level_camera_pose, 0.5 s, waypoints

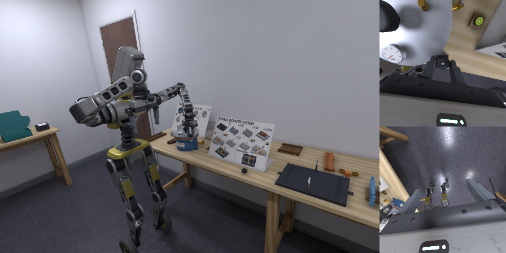R -210 262 810, 0 100 0, -64 0 -77, 110. L -40 555 1392, -1 100 0, 78 0 -62, 34. Base. Camera 699, -3 33 94, 100 9 0
R448566453500600500436500423110 L490639598499600500578500438034 B500500500

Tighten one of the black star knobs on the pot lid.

R447566453 L490639598500600500559500419025
